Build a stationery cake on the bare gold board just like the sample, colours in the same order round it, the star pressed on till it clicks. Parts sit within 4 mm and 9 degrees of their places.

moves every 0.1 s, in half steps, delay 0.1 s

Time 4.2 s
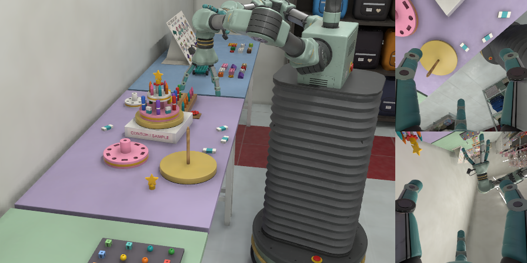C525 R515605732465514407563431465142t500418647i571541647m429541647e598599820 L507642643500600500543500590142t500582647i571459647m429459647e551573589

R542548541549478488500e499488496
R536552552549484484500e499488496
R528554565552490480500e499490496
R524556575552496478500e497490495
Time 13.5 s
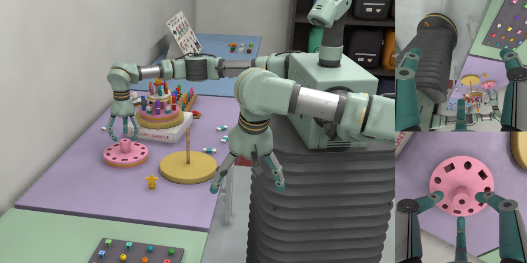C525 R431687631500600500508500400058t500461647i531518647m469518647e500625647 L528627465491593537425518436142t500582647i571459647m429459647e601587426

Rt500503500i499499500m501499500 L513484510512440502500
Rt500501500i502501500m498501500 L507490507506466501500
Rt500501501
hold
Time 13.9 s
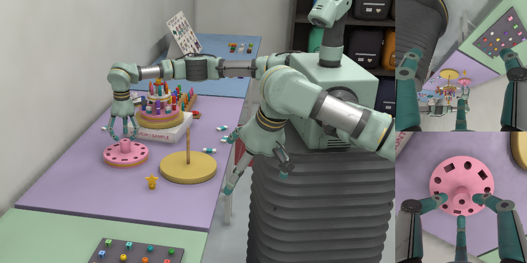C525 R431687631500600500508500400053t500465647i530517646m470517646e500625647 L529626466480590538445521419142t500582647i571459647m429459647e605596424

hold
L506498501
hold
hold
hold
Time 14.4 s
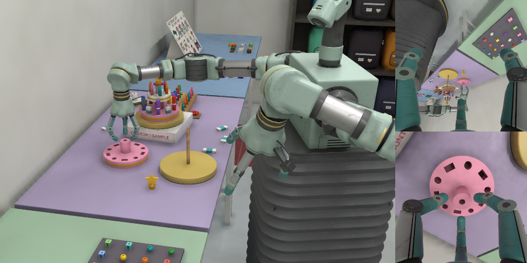C525 R431687631500600500508500400054t500465647i530517646m470518646e500625647 L529626466480590538445521419142t500582647i571459647m429459647e605596424

hold
hold
L508496503
hold
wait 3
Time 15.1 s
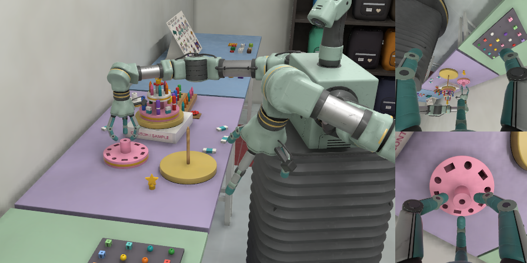C525 R431687631500600500508500400054t500465647i530517646m470518646e500625647 L530625466480590538445521419142t500582647i571459647m429459647e605596424

R504512499
R506526499
R506534499
R506528501
R504516501
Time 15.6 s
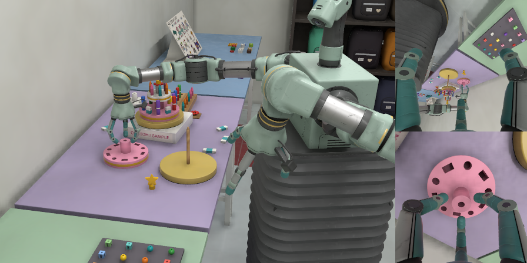C525 R432691630500600500508500400054t500465647i530517646m470518646e500628647 L530626466480590538445521419142t500582647i571459647m429459647e605596424

R504506501
hold
Rt500505500i497498500m503498500
Ri496498500m504497500
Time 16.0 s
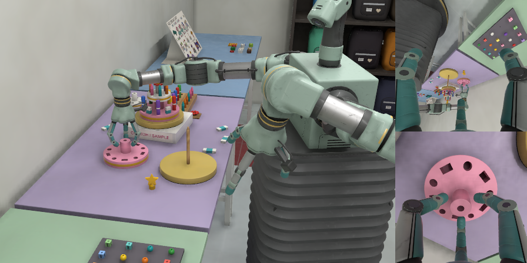C525 R432693630500600500508500400052t500466647i530517646m470517646e500629647 L530625466480590537445521419142t500582647i571459647m429459647e605596424

Rt500506500i496498500
Rt500506500i496498500m504498500
Rt500506500i496498500m504498500
Rt500503500i496498500m504498500
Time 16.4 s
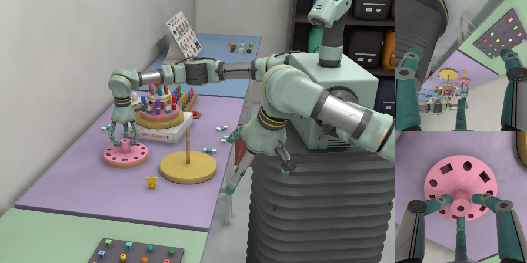C525 R432693630500600500508500400040t500474647i525514646m475514646e501629647 L530625466480590537445521419142t500582647i571459647m429459647e605596424

Rt500499499i496498500m504498500
Ri496498500m504498500
Rt500499500i499499500m499500500
Rt500510497i490494495m511494495
Rt500520493i478488488m523487488
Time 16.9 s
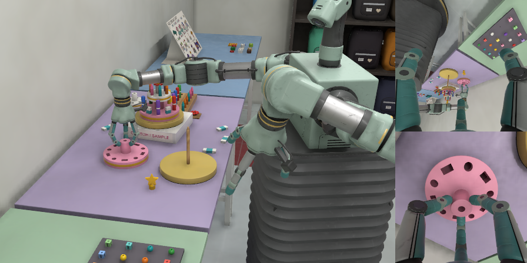C525 R432693630500600500508500400035t500475646i522512646m477513646e500629647 L530625466480590538445521419142t500582647i571459647m429459647e605596424

Rt500527487i469482479m532482479
hold
hold
Ri469484480m531481479
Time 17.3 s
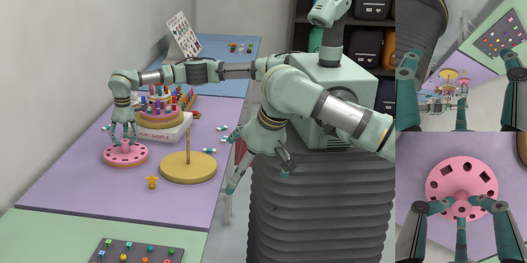C525 R432693630500600500508500400031t500478646i521511646m479513646e501629647 L530625466480591537445521419142t500582647i571459647m429459647e605596424

hold
hold
R504494501
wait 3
R504478503
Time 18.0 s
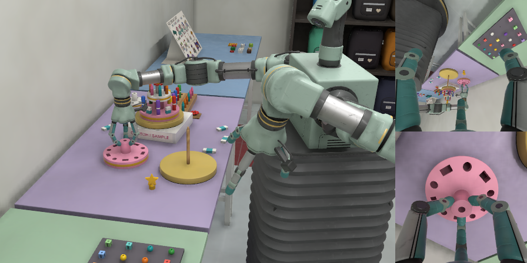C525 R432692630500600500508500400031t500478646i520511646m479513646e501629647 L530625466480590537445521419142t500582647i571459647m429459647e605596424

R504454503i469485480
R504414503
R506378501 L506496501
R512354498500498502500
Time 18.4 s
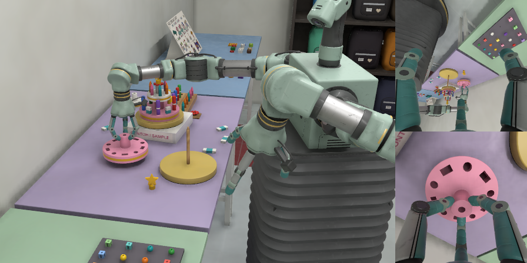C525 R432678630500600500508500400031t500478646i520511646m479513646e500622649 L530625466480591537445521419142t500582647i571459647m429459647e605596424

R528344492500494500500
R557350483500486500500
R588358471500476500500e529430559
R619382462498468500500
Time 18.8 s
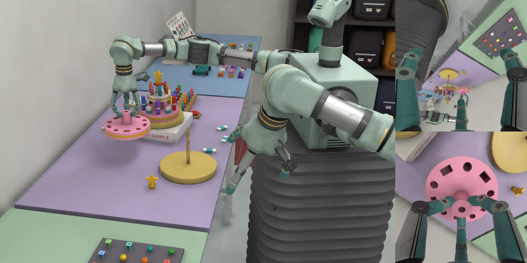C525 R441654627499600500517500401031t500478646i520511646m479513646e504608656 L530625466480590538445521419142t500582647i571459647m429459647e605596424

R639408455498464500500i469486480
R656440450498460498500
R665466445500456498500
R667486444501454496500
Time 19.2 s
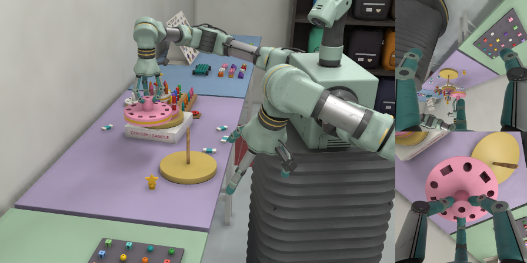C525 R466644618499600500539501408031t500478646i520511645m478513646e511603669 L530625466480590538445521419142t500582647i571459647m429459647e605596424

R665496443500454498500
R645500452498460498500
R615500464498470498500
R576500478498480498500
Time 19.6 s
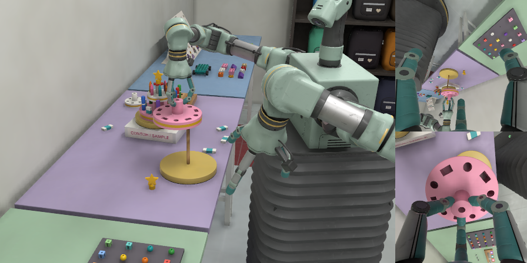C525 R489644610499600500558501418031t500478646i520511645m478513646e514604673 L530625466480590538445521419142t500582647i571459647m429459647e605596424

R540502488i468487480
hold
R504502499
R502502500
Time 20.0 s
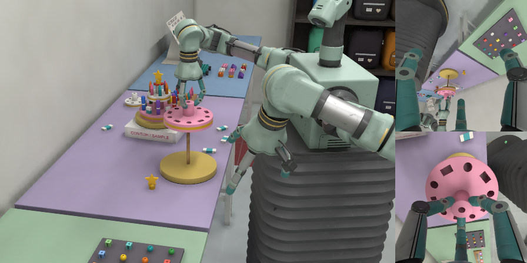C525 R492645609499600500560500420031t500478646i520512645m478513646e514605673 L530625466480590538445521419142t500582647i571459647m429459647e605596424

R502502500
hold
R502500502
hold
hold
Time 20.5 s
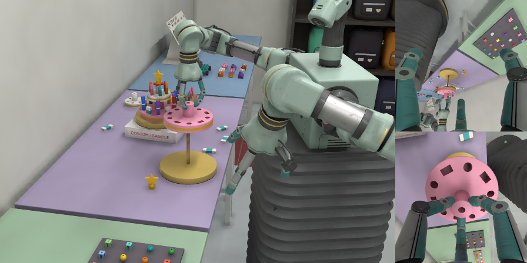C525 R492645609500600500560500420031t500478646i520512645m478513646e513606673 L530625466480590537445521419142t500582647i571459647m429459647e605596424

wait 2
Ri468488480m532482479
hold
R502498502
R502500502
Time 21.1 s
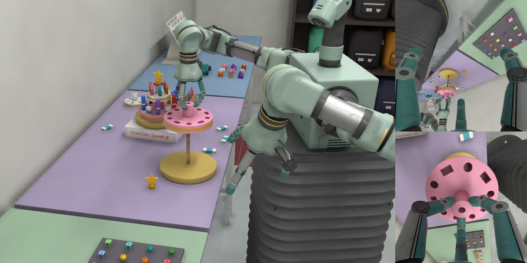C525 R492645609500600500560500420031t500479645i519512645m478513646e513606673 L530625466480590538445521419142t500582647i571459647m429459647e605596424

hold
hold
hold
R501504504500502500500
R501510506498504500500
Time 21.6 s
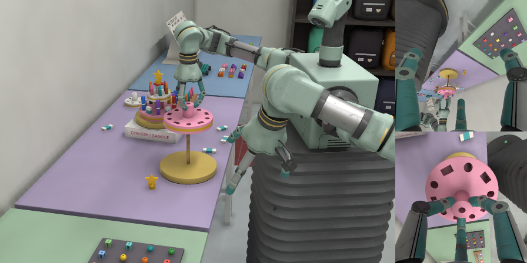C525 R492646609500600500560500420031t500479645i519512645m478513646e513606673 L530625466480590538445521419142t500582647i571459647m429459647e605596424

R501516508
R501516506
R503514505
R504512503
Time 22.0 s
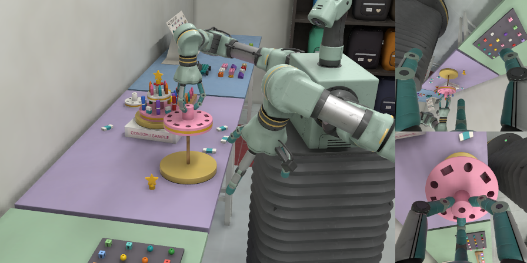C525 R492649610500600499559499419031t500479645i519512645m478513646e514609674 L530625466480590537445521419142t500582647i571459647m429459647e605596424

hold
hold
hold
hold
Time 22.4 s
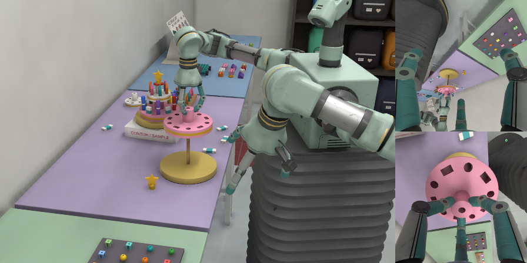C525 R492650610500600499559499419031t500479645i519512645m478513646e514610675 L530625466480590537445521419142t500582647i571459647m429459647e605596424

R502500500
R502504500
R502512500
R502516502
R502514502
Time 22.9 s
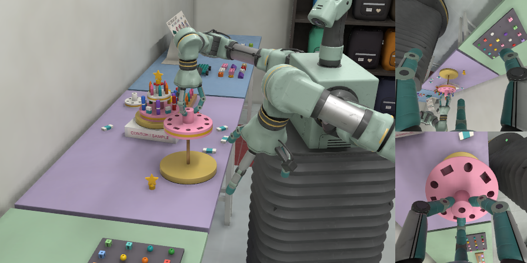C525 R492652609500600499559499419031t500479645i519512645m478513646e514611675 L530625466480590537445521419142t500582647i571459647m429459647e605596424

hold
hold
Rt500522488i468488481m533483479
hold
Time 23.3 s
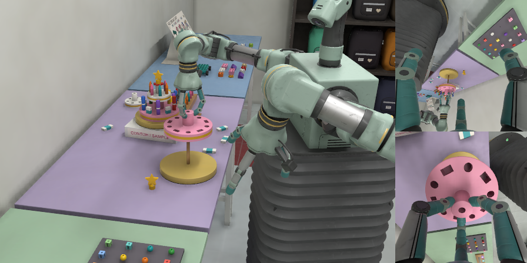C525 R492654609500600499559499419031t500479645i519513645m478514646e514612675 L530625466480590537445521419142t500582647i571459647m429459647e605596424

hold
R502504502
R502514502
R502532502
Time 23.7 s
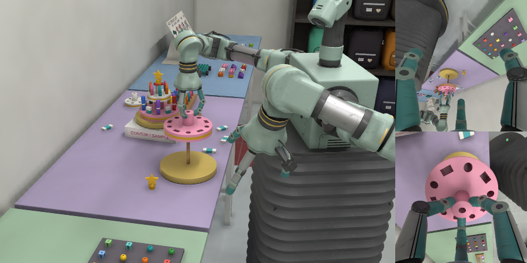C525 R492655609500600499559499419031t500479645i519513646m478514646e514612675 L530625466480590537445521419142t500582647i571459647m429459647e605596424

R502546502
R504560503
R504566503
R504570503
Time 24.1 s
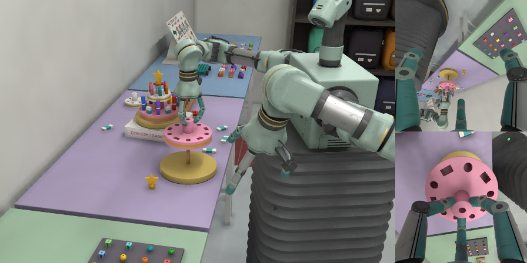C525 R492664610500600499559499419031t500479645i519513646m478514646e514618676 L530625466480590537445521419142t500582647i571459647m429459647e605596424

R502570500
R502568500
R502568500
R502566502
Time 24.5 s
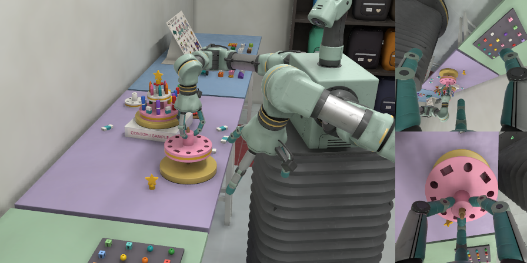C525 R492676609500600499559499419031t500479645i519513645m478514646e515626676 L530625466480590537445521419142t500582647i571459647m429459647e605596424

R502562502
R502548502
R502532500
R502516500t499521489i468488481m533482478
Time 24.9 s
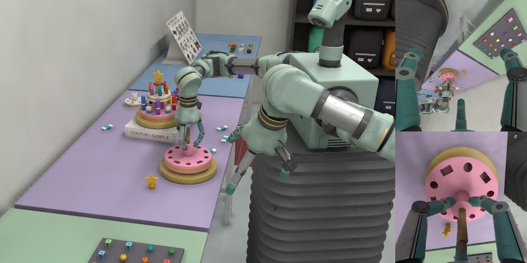C525 R492686610500600499559499419031t500479645i519513645m478514646e516632676 L530625466480590537445521419142t500582647i571459647m429459647e605596424

hold
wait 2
R502498502t500516492i476489487m527486485
Rt500505498i491497497m510495497
Rt500499500i500501500m499500500
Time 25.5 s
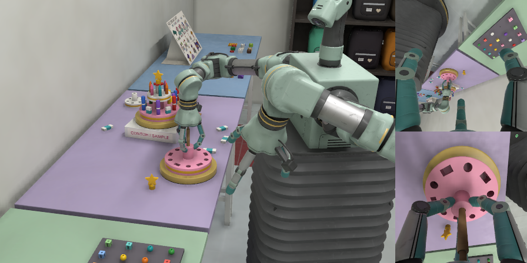C525 R492687610500600499559499419032t500478645i520513646m477514646e516632676 L530625466480590537445521419142t500582647i571459647m429459647e605596424

Rt500498500i501501500m499501500
Rt500497500i502502500m498501500
Rt500497500i503502500m497502500
Rt500492500i507504500m494503499
Rt500492501m496502500
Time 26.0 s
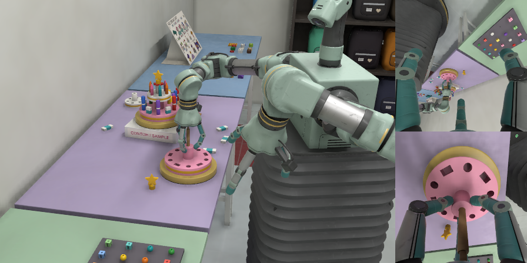C525 R492687610500600499559499419040t500474646i523515646m474516647e516632676 L530625466480590537445521419142t500582647i571459647m429459647e605596424

Ri505501500
hold
R502496500t500499500m500499500
R502480500t500499500
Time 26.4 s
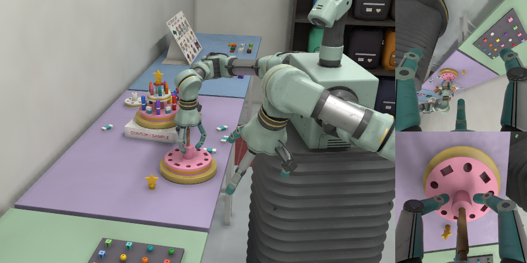C525 R492686609500600499559499419051t500467646i529517646m470517647e516632676 L530625466480590537445521419142t500582647i571459647m429459647e605596424

R502458500
R502418502
R502388502
R502374502
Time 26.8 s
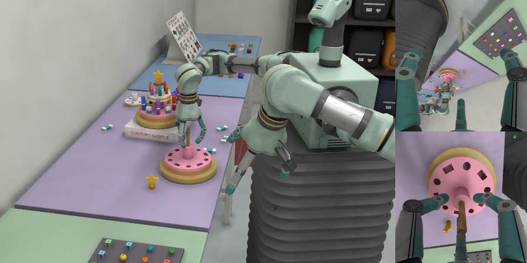C525 R492673610499600499559499419052t500466646i529517646m470517647e515626676 L530625466480591537445521419142t500582647i571459647m429459647e605596424

R504386503t500504500i497498500m504498500
R507418509502502500500i496498500
R513454520502508500500t500504500m504498500
R532480552500520500500m503498499
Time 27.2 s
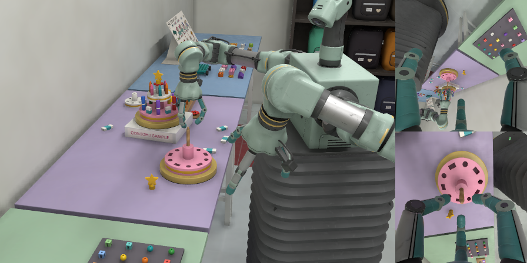C525 R493660611499600500557500418043t500471646i526515646m474515647e515616676 L530625466480590538445521419142t500582647i571459647m429459647e605596424

R551494585500536500500t500510497i488493496m513493495
R572504619500550500500t500502499i497498499m504498499
R585516639500560500500t500508497i490494496m510494496
R591550650500564498500t500496502i505503503m494503503
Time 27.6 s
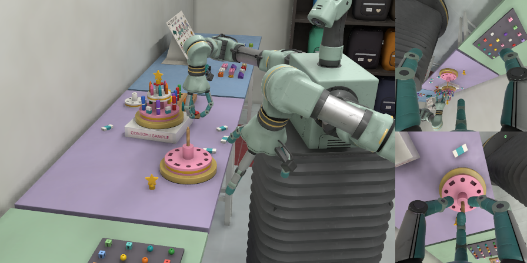C525 R504662630499600499531500405025t500478644i518510643m483510643e529618691 L530625466480590538445521419142t500582647i571459647m429459647e605596424

R593586653500566498500i505503503
R593620653500566498500m493504503
R591638652502566498500
R590644648502562498500
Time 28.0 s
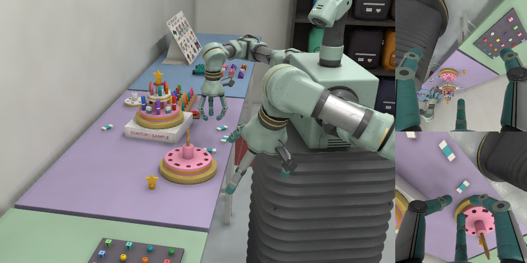C525 R520682656500600500493500400039t500472647i524514647m476514647e561621708 L530625466480590538445521419142t500582647i571459647m429459647e605596424

R585638637502558500500
R568612608502546500500
R549580577502532502500
R526542543500518502500
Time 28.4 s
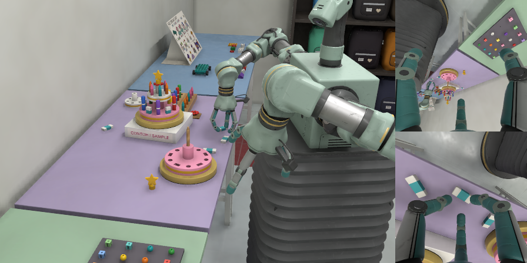C525 R530700673500600501468501405039t500472647i524514647m476514647e581614712 L530625466480591537445521419142t500582647i571459647m429459647e605596424

hold
R503502505
hold
hold
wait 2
